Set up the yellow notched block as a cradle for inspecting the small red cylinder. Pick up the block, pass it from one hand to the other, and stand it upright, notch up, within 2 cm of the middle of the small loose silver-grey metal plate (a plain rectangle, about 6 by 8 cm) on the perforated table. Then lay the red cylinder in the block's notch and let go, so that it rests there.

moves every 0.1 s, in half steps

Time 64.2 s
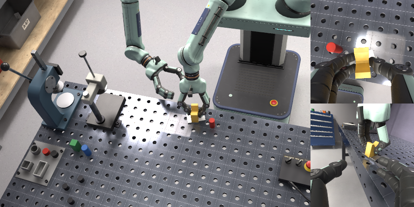C555 R463858511567527430430490429074t500451677i515548678m485548678e435763601 L481860478495593464401500513024t500525676i515478678m485478678e542760561

hold
Lt500491497i500507498m500507498
Lt500499500i500501500m500501500
Lt500501500i500499500m500499500
hold
Lt500500499i500499500m500499500
Lt500501500i500499500m500499500
Lt500505500i500495500m500495500
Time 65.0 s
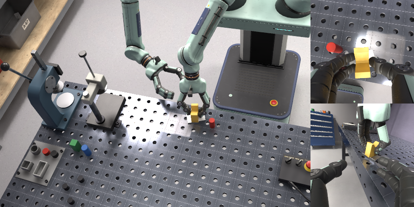C555 R463858511567527430430490429074t500451677i515548678m485548678e435763601 L481860478495593464401500513029t500527676i515475678m485476678e542760561

Lt500506500i500494500m500494500
Lt500504500
L500500500t500501500i500498500
L501496502t500501500i500497500m500497500
L500488504t500505500i500494500m500494500
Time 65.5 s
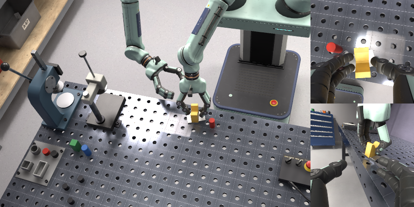C555 R463858511567527430430490429074t500451677i515548678m485548678e435763601 L481860478495593464401500513040t500532676i515470678m485470678e542760561

L502470511i500494500m500494500
L502452518
L507436522500504500500
L513428520498512501500
R503498498 L518438510497522502500i500501499m500501499
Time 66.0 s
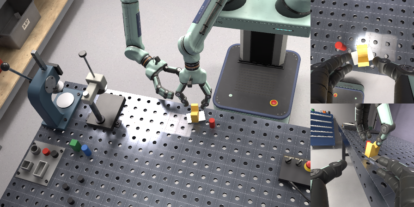C555 R463858511567527430430490429074t500451677i515548678m485548678e435763601 L482847482493593464401499517051t500537676i515464678m485464678e546749566

R504496495502502499500 L523462495497532502500t500496499i500504499m500504499
R505494492 L525484484498536504500t500499500i500502500m500502500
R505494492504502500500 L525492480498536504500t500498500i500501500m500501500
R509492492504502500500 L522494482496536505500t500494499i500505499m500505499
R508490490503502498500 L522498482496536505500t500499500i500501500m500501500
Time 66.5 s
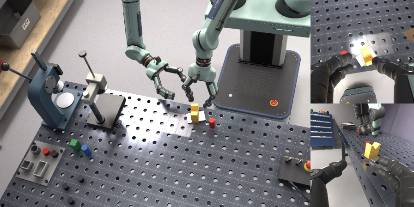C555 R464857510566528430429492430074t500451677i515548678m485548678e436761600 L488841479479591465411498546044t500534676i515467678m485467678e558737560

R509488487503504498500 L523502481496536505500t500501501m500499501
R510488486506504498500 L525502480496536505500t500503501i500498501m500498501
R512486485506504498500 L526504481496536505500
R510486486506504498500 L523506481496536505500
R510488486505504497500 L522510482496536505500
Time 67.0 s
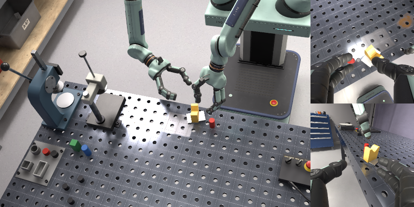C555 R467854506564530429427497432074t500451677i515548678m485548678e439757598 L493842474465589470431497573045t500535677i515467678m485467678e573733546

R510490486505502497500 L523510481496536505500
R510490489504502500500 L525512480496538505500
R506490491504502500500 L523516481497538507500
R506492491503502498500 L523520481499536506500
R505494492503502498500 L522520479498536504500
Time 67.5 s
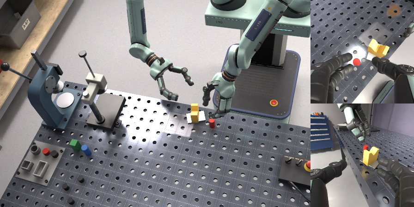C555 R469851503563532429425501434074t500451677i515548678m485548678e441754597 L499846469453586480459499591046t500535677i515467678m485467678e590736528

R504494495 L519520481496532505500
R502496496502502499500 L517516482496528505500
R502496496 L514512489498520504500
L509510492499514503500
R502498499 L505506497501508502500
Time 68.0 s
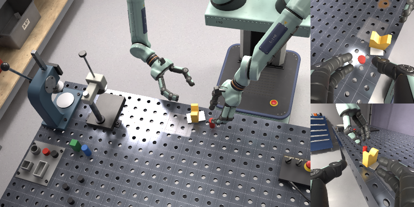C555 R470850502563532429424502435074t500451677i515548678m485548678e442753596 L502850466447584489480501598046t500535677i515467678m485467678e600744518

L502502499
hold
hold
hold
L498508501
L496518500t500498500i500502500m500502500
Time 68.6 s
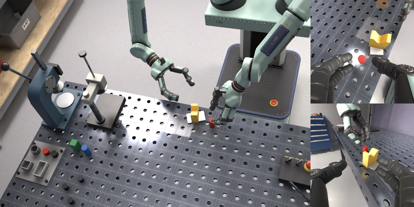C555 R470850502563532429424502435074t500451677i515548678m485548678e442753596 L503850466447584490482500598046t500535677i515467678m485467678e601745517

L493534500
L490544499t500494499i500505499m500505499
L488546500t500498500i500503500m500503500
L486540500t500497500
L487528499t500493498i500506499m500506499
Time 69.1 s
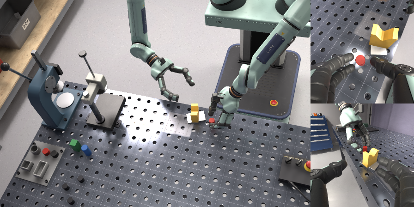C555 R470850502563532429424502435074t500451677i515548678m485548678e442753596 L500860466447584491482500598038t500531676i515471678m485471678e597751514

L492516498t500498500i500502500m500502500
Lt500497501i500505500m500505500
Lt500498501
Lt500496500i500504500m500504500
Lt500495500i500505500m500505500
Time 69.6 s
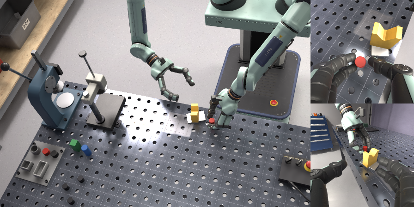C555 R470850502563532429424502435074t500451677i515548678m485548678e442753596 L499863465447584490482500598026t500525676i515477678m485477678e595753513

Lt500496500
Lt500496500i500504500m500504500
Lt500495500i500505500m500505500
Lt500501500m500499500
Lt500497499i500502499m500503499
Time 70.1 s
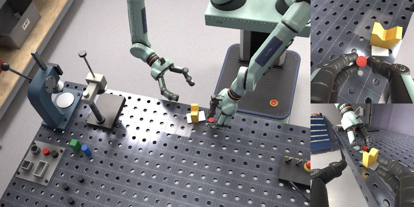C555 R470850502563532429424502435074t500451677i515548678m485548678e442753596 L499863465447584490482500598019t500522677i515482678m485480678e595753514

Lt500490496i500506497m500507497
Lt500486495i500508497m500510497
R502496496503500501500 L500494500
R506492491504502500500 L500482500
R513482483508504497500 L502460499499500503500i500509497
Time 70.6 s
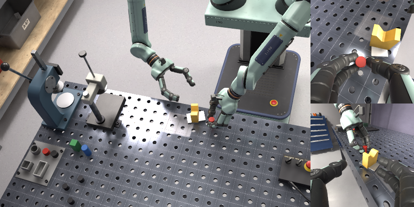C555 R471849501562533429424504435074t500451677i515548678m485548678e443752596 L499860465447584490482500598015t500519676i515482678m485481678e596752514

R521474473511508495500 L504436495500502504500t500489496
R531462459517510494500 L510426489500504512500
R540454447522514493500 L519432478498508523500t500488495m500510496
R543448440524514492500 L528448473497510533500t500487495i500510496m500511496e602520464
R546446438524514492500 L530460469497512537500t500486494i500511496m500512496e608540458
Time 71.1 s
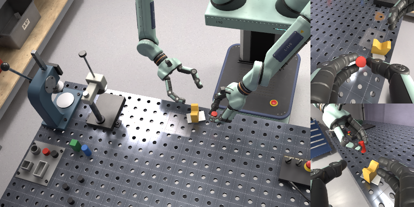C555 R479838488557541429419520445074t500451677i515548678m485548678e453741591 L502844461432573492487499599015t500519676i515482678m485481678e611749512

R544446439524516492500 L529464470497512537500t500484493i500513495m500513495e608556458
R543446440524516492500 L527464471497510537500e605568460
R545446441524516492500 L529464470497510537500e599578466
R544446439524516492500 L529466470497512537500e591590468
R543446440524516490500 L527466469498512539500e582598472
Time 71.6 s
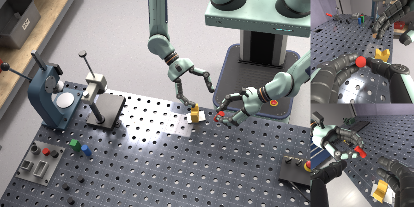C555 R491825472552552432414536463074t500451677i515548678m485548678e469731586 L509834454413549498498499600015t500519676i515482677m485481678e635765503

R543446440524514490500 L526464467497512540500
R542450443524514492500 L526466470496512538500
R541454446522514493500 L526468470497510537500
R536456452519514493500 L523472473498510534500
R528464459516512495500 L518476477498508530500
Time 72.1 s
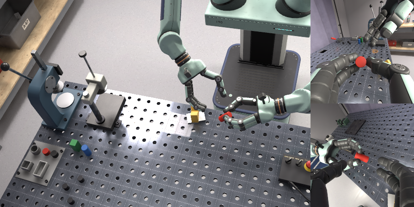C555 R501813458548561437414548482074t500451677i515548678m485548678e484726578 L515824447402520506507503600014t500519676i515482677m485481678e648788499

R521474470511508495500 L513482483498506523500
R514484481508504497500 L510490489501504516500
R506490491503502498500 L504496495501502509500
R502496496 L502498499
hold
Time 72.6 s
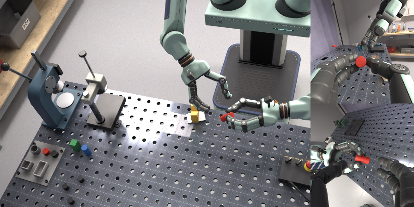C555 R503810455548563439415551487074t500451677i515548678m485548678e490727575 L517822444401511508509504600014t500519676i515482677m485481678e649796498

hold
hold
R505508492t500501500i500499500m500499500
R512518485501500502500t500505500i500496500m500496500
R523530473t500503500i500497500m500497500
R531538464501502502500t500505500i500496500m500496500
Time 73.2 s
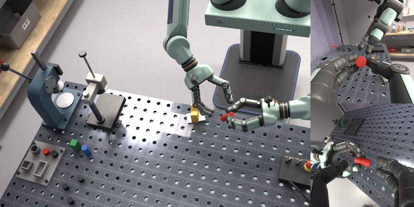C555 R507814451547564439415550487068t500454677i515545678m485545678e491729571 L517822445401511508509504600014t500519676i515482677m485481678e649796498

R533542463501502502500t500501500i500499500m500499500
R526534467t500503500i500498500m500498500
R517522478499502503500t500510498i500492499m500492499
R509512487t500503500i500497500m500497500
R504506495t500504500i500495500m500495500
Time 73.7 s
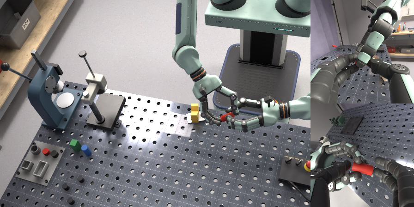C555 R512821444545565439414549488056t500461676i515540678m485540678e495734564 L517822445401511508509504600014t500519676i515482677m485481678e649796498

Rt500504501i500495501m500494501
Rt500504500i500491500m500495500
Rt500505500i500495500m500495500
Rt500504500i500495500m500495500
Rt500509498i500494498m500492498
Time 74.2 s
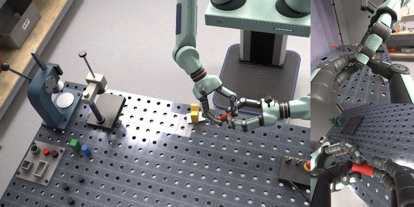C555 R512821444545565439414549488045t500466677i515532678m485534678e495735564 L517822444401511508509504600014t500519676i515482677m485481678e649796498

Rt500516495i500489497m500487496
Rt500519494i500488497m500484496
Rt500515495i500493498m500486496
Rt500514497m500485497
Rt500511498i500501501m500487498
Rt500508499i500504502m500489498 Lt500492497i500507498m500507498
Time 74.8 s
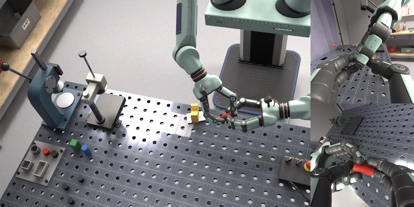C555 R512821444545565439414549488036t500469676i515521675m485535678e495735564 L516822444401511508509504600015t500519676i515482678m485481678e649796498

Rt500506499i500505502m500490498 Lt500501500i500501500m500501500
Rt500504499i500505501m500492498 Li500499500m500499500
Rt500503499i500505501m500493499
Rt500502499i500504501m500494499 Lt500500499i500499500m500499500
Lt500501500m500499500
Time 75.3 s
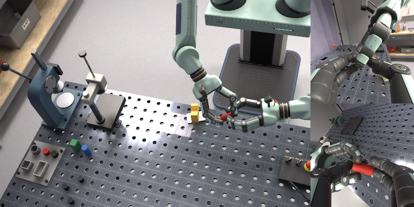C555 R512821444545565439414549488041t500467677i515528677m485534678e495735564 L517822444401511508509504600019t500521676i515480678m485480678e649796498

Rt500505499i500501500m500493499 Lt500505500i500495500m500495500
Rt500507498i500498499m500491498 Lt500510500i500490499m500490499
Rt500508498i500497499 Lm500491500
Rm500490498 Lt500505500i500494500m500495500
hold
Lt500500501
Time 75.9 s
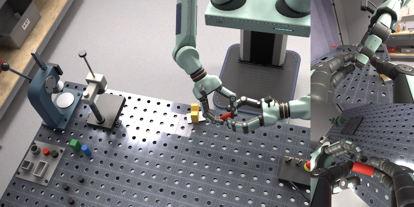C555 R512821444545565439414549488039t500468676i515526677m485534678e495735564 L517822444401511508509504600038t500531676i515470678m485471678e649796498

L504498500t500505500i500496500m500496500
Rt500506498m500491498 L513498499t500507500i500493500m500493500
Ri500501500m500492498 L528496496
Rt500506499 L545496496
R498502504m500490498 L556494495
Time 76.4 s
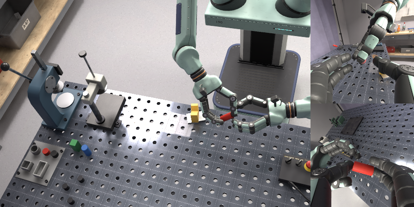C555 R512821444545565439414549488039t500468676i515526677m485535678e495735564 L524821444401511508508504600051t500538676i515464678m485464678e653795499

R492504510499500506500t500507499i500499500m500489498 L562494494
R482510521499502513500 L552494496
R472516534497502518500t500506498m500491498 L537496498
R461524546497504525500i500501500 L521498499
R450528553496506531500t500504499m500492499
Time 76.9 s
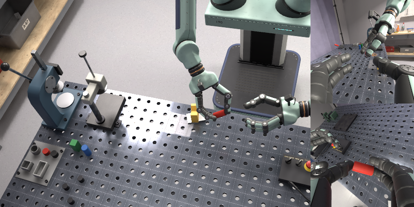C555 R506825451536569437408538489039t500468676i515525677m485535679e494730569 L534820443401511508508504600052t500538676i515463678m485464678e661794502

R451530557495506534500
R449532558495506534500t500505499m500491498
R453530553496504531500m500490498
R461524543497504525500e471492530
R470520535498504520500m500491498e467498526
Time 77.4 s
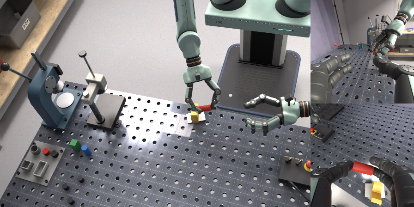C555 R492833465511573432401509493040t500468676i515527677m485534679e487724579 L534820443401511508509504600052t500538676i515463678m485464678e661794502

R474520533497504518500e450506526 L500498500
R469522536498504520500e437514528
R465522539497504521500e442516527
R466526540498504523500e450514522
R472532534497502521500e459520509
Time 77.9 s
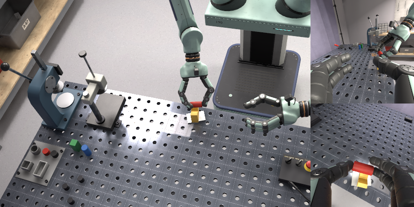C555 R484839475495572430401490496040t500468676i515527677m485534679e473728586 L534820443401511508509504600052t500538676i515463678m485464678e661794502

R478538526498502515500
R488534515
R496522505
R499512503
hold
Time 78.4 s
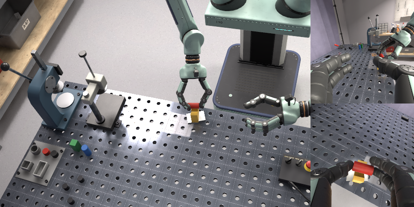C555 R481845477491571430401485497040t500468676i515527677m485534679e468732585 L534820443401511508509504600052t500538676i515463678m485464678e661794502

R500500500498500501500
hold
R500500500500500500500
R500502500
R501506497501500502500
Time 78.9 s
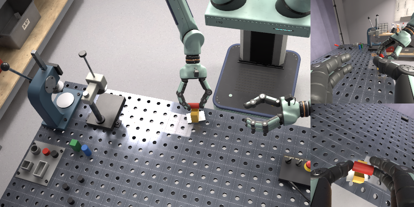C555 R481845477491571430401484497040t500468676i515527677m485534679e467732585 L534820443401511508509504600052t500538676i515463678m485464678e661794502

R501514497
R502522496499500503500
R501526497499500503500
R500524500
R500518500
